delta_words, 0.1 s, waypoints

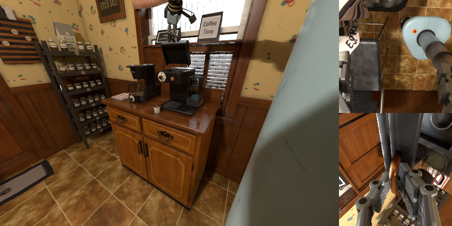R 16 -97 770, -6 69 72, -38 65 -65, 9. L -337 -1 -274, 0 100 0, 52 0 86, 104. Camera 340, 0 44 90, 100 0 0

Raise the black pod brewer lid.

R right 2 up 2 away 5 tipaway 1 cw 1 close 9 L right 0
